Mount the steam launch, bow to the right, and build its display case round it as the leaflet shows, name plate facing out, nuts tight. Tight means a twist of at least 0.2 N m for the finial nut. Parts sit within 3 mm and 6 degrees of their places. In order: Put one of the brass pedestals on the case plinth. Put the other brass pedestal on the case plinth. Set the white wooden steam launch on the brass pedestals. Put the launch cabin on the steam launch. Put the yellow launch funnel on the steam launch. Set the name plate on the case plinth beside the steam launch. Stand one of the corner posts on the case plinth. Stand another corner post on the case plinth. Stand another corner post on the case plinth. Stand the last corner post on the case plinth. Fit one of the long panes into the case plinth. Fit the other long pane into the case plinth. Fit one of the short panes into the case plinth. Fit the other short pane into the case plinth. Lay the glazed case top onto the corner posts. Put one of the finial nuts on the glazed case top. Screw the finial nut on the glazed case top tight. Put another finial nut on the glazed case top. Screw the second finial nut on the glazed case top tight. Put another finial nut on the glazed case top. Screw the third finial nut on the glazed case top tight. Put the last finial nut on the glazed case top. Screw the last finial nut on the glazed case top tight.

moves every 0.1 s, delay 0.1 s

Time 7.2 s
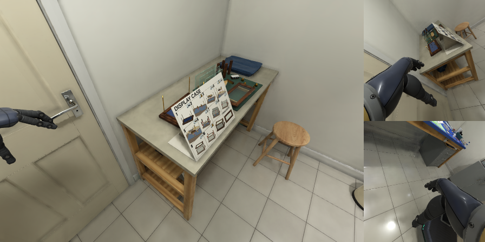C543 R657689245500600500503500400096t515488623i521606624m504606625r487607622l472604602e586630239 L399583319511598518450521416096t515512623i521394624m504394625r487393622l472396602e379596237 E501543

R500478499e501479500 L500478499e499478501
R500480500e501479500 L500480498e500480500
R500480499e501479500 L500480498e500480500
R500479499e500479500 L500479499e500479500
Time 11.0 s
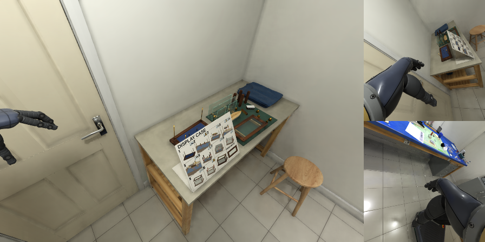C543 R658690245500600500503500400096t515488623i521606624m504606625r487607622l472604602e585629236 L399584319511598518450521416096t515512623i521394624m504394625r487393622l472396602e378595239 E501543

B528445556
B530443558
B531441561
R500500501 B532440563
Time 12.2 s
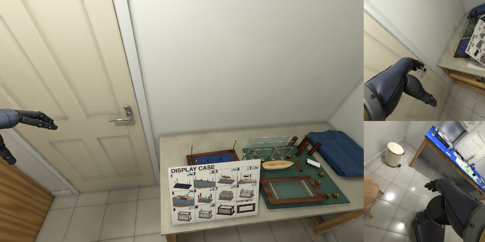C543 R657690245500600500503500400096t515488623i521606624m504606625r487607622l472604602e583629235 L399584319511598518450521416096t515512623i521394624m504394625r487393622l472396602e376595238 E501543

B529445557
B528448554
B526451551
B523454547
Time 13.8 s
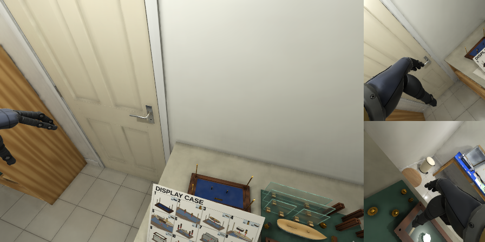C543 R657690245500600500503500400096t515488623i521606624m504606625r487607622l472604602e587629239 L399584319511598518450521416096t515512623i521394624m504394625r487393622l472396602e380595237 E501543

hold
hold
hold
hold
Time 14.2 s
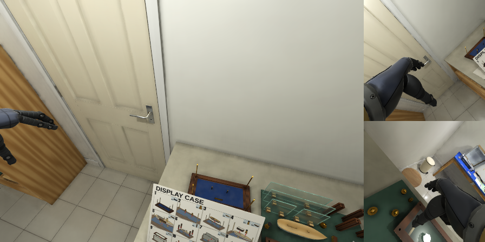C543 R657690245500600500503500400096t515488623i521606624m504606625r487607622l472604602e586629238 L399584319511598518450521416096t515512623i521394624m504394625r487393622l472396602e379595237 E501543

hold
E496505
E483523
E468544
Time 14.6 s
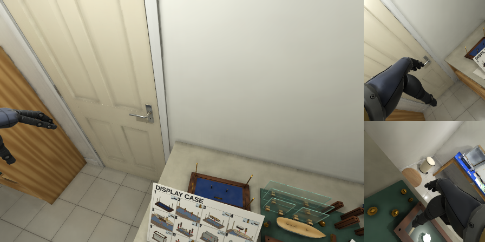C544 R657690247500600500504500400096t515488623i521606624m504606625r487607622l472604602e587629240 L398584318511598518451521416096t515512623i521394624m504394625r487393622l472396602e380595236 E500544

E461554
E470543
hold
hold
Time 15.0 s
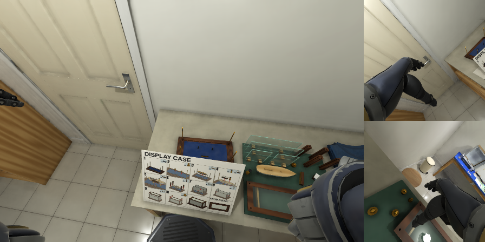C554 R654687270500600500517500402096t515488623i521606624m504606625r487607622l472604602e584625253 L387580306508598519462521410096t515512623i521394624m504394625r487393622l472396602e380591222 E493554

hold
hold
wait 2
R501504497500498501500
R502509495499496501500
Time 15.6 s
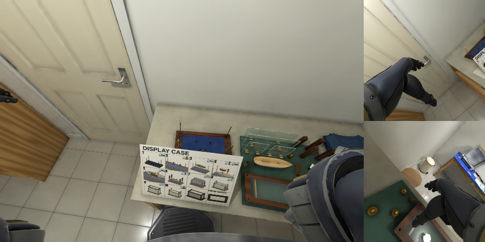C556 R653686274500600500520500402096t515488623i521606624m504606625r487607622l472604602e584625256 L386580304508598520464521409096t515512623i521394624m504394625r487393622l472396602e380591220 E491556

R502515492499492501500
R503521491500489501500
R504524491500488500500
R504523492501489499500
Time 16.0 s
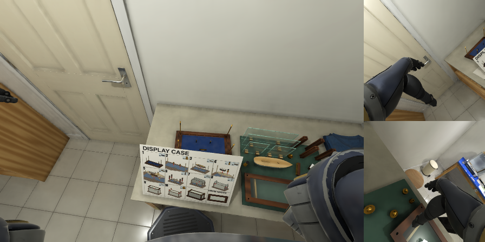C556 R654693271498600499531500405096t515488623i521606624m504606625r487607622l472604602e583625255 L386580304508598520464521409096t515512623i521394624m504394625r487393622l472396602e380591220 E491556

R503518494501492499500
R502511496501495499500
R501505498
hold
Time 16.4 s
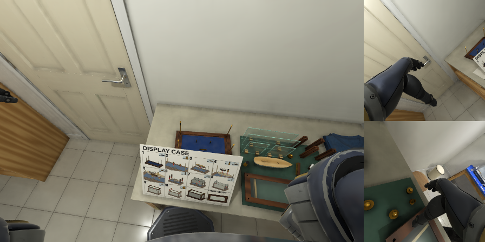C556 R655701269499600500543500410096t515488623i521606624m504606625r487607622l472604602e580626253 L386580304508598520464521409096t515512623i521394624m504394625r487393622l472396602e380591220 E491556

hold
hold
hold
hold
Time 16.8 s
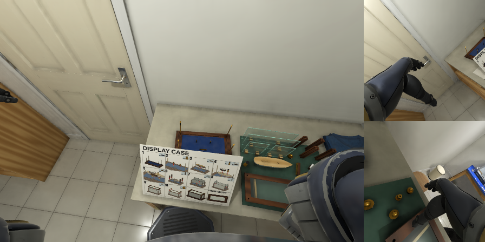C556 R655701269500600500543500410096t515488623i521606624m504606625r487607622l472604602e580626253 L386580304508598520464521409096t515512623i521394624m504394625r487393622l472396602e380591220 E491556

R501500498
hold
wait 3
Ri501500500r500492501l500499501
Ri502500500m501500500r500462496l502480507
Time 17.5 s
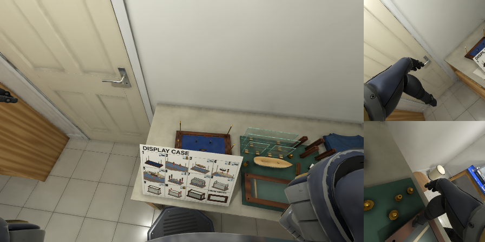C556 R655701269500600500543500410096t515488623i521606624m504606625r487606622l472604602e580626253 L386580304508598520464521409096t515512623i521394624m504394625r487393622l472396602e380591220 E491556

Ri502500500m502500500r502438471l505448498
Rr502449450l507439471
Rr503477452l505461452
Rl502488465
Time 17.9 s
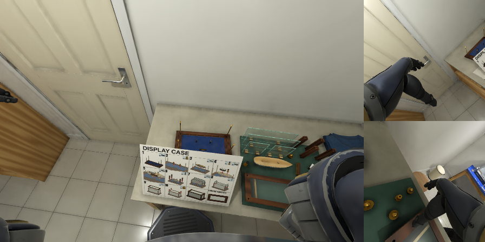C556 R655701269500600500543500410096t515488623i523606624m506606625r489544592l477550598e580626253 L386580304508598520464521409096t515512623i521394624m504394625r487393622l472396602e380591220 E491556

Rr500500492l500501484
hold
R500498499l500501497
R500494499
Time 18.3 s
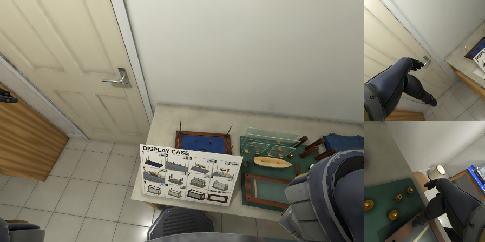C556 R655701269500600500543500410096t515488623i523606624m506606625r490540567l478539561e580626253 L386580304508598520464521409096t515512623i521394624m504394625r487393622l472396602e380591220 E491556

R500490499
R500486499
R500486499e493503502
R500489499e493503504
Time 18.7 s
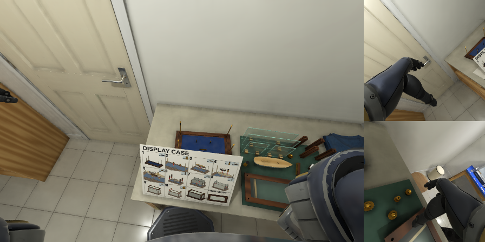C556 R655696269500600500543500410096t515488623i523606624m506606625r490540567l478539560e579627252 L386580304508598520464521409096t515512623i521394624m504394625r487393622l472396602e380591220 E491556

R500493499
hold
hold
hold
B497498497
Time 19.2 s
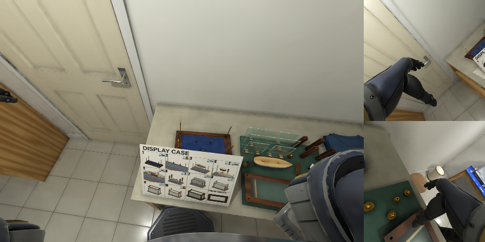C556 R655693269500600500543500410096t515488623i523606624m506606625r490540567l478539560e577628253 L386580304508598520464521409096t515512623i521394624m504394625r487393622l472396602e380591220 E491556

B489490487
B478481473
B468473461
B461467452
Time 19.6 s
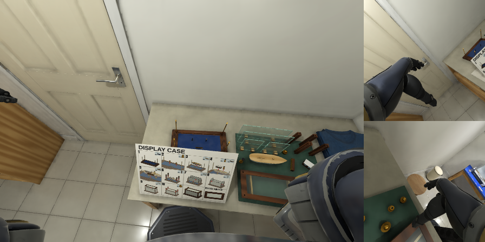C556 R657692268500600500543500410096t515488623i523606624m506606625r490540567l478539560e582628249 L386581303508598519465521409096t515512623i521394624m504394625r487393622l472396602e385591218 E492556

B457463448
B458464449
B462468454
B469474462
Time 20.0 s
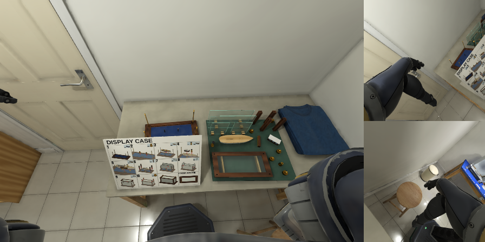C556 R655694268499600500543501410096t515488623i523606624m506606625r490540567l478539560e575628253 L385579303507598520464521409096t515512623i521394624m504394625r487393622l472396602e378591220 E491556

B479483474
B491492488
hold
hold
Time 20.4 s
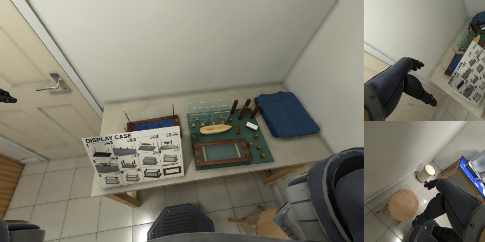C556 R654694270499600501543501410096t515488623i523606624m506606625r490540567l478539560e575628255 L385579304507598520464521409096t515512623i521394624m504394625r487393622l472396602e378591221 E491556

hold
hold
hold
hold
